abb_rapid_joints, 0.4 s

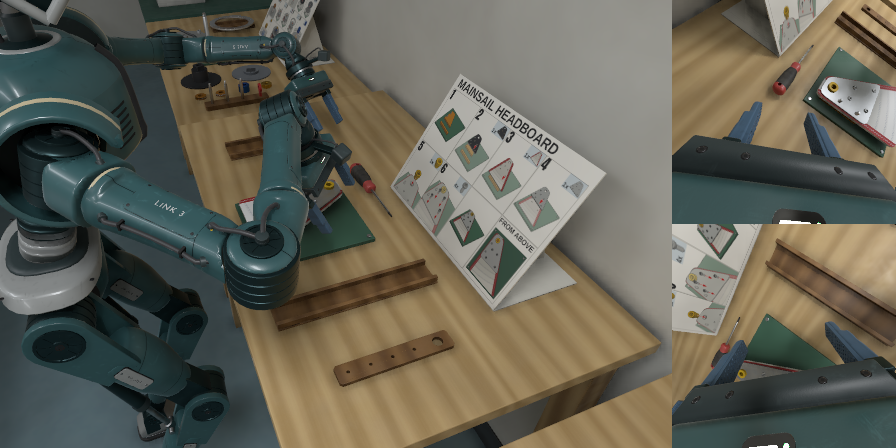R joints 76 51 -74 124 -119 94 115, 456 -202 987, 41 -7 -91, -68 -69 -25, 109. L joints 64 44 -63 81 -80 60 -41, 582 151 955, 24 -66 -71, -92 -40 6, 60. Torso joints 405. Base. Camera 168 -885 1541, 30 71 -63, 92 -39 0
T_ROB_R: MoveAbsJ [75.5,51.4,-74.2,123.5,-119.4,94.0,114.9], vmax, fine, tool0;
T_ROB_R: g_MoveTo 108.9;
T_ROB_L: MoveAbsJ [63.7,43.6,-62.7,80.7,-79.6,60.4,-40.6], vmax, fine, tool0;
T_ROB_L: g_MoveTo 59.8;
Set_torso [404.9];
Set_base [0.0,0.0,0.0];

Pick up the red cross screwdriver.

T_ROB_R: MoveAbsJ [75.0,75.0,-73.9,133.2,-126.8,80.2,81.8], vmax, fine, tool0;
T_ROB_R: g_MoveTo 110.0;
T_ROB_L: MoveAbsJ [65.6,22.5,-59.9,47.4,-69.9,72.2,-76.8], vmax, fine, tool0;
Set_base [-0.1,-0.1,0.0];
